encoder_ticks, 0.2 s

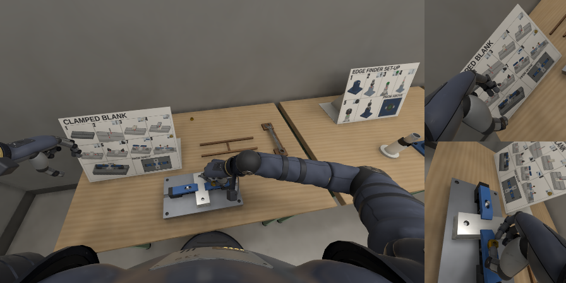R joints 46 38 -80 121 45 -57 13, 355 -10 88, -4 -2 -100, 37 93 -3, 8, tips 19 31 106, 18 63 108, 6 44 72, -10 41 64, -22 40 58. L joints 99 116 -99 132 82 -56 8, 351 430 273, 0 0 -100, -98 18 0, 49, tips 15 -15 124, 24 -78 125, 6 -79 125, -10 -40 66, -21 -39 60. Torso joints 838. Base. Camera 124 -1 680, 59 -1 -80, -1 -100 0
2566,2479,1137,3426,2562,1402,2200,8,19,31,106,18,63,108,6,44,72,-10,41,64,-22,40,58,3179,3363,926,3546,2987,1415,2134,49,15,-15,124,24,-78,125,6,-79,125,-10,-40,66,-21,-39,60,838,0,0,2048

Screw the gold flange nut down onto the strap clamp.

2565,2479,1137,3425,2561,1404,2199,9,11,31,106,25,63,108,6,44,71,-10,41,64,-21,40,58,3179,3363,926,3546,2987,1415,2134,49,15,-15,124,23,-78,125,6,-78,125,-10,-41,66,-21,-39,60,838,0,0,2048
